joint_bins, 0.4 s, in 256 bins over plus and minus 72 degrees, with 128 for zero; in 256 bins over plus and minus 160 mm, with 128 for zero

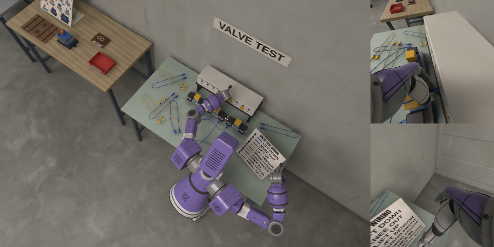R joints 92 72 -43 128 -102 108 -55, 415 -280 384, 27 46 -84, 39 -85 -34, 71, tips 16 -12 123, 15 105 124, 6 44 75, -10 40 66. L joints 82 43 -51 60 43 -91 131, 619 424 183, 47 -21 -86, 35 -84 40, 0, tips 14 -37 123, 16 -60 125, 7 -45 63, -11 -43 56. Torso joints 495. Base. Camera -373 -218 2198, 28 30 -91, 77 -64 2

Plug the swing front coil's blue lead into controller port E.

128 128 128 128 128 128 128 189 128 128 128 128 128 128 128 128 128 128 128 128 127 131 126 134 131 127 131 0 127 133 131 126 123 131 128 128 128 128 128 128 128 128 128 128
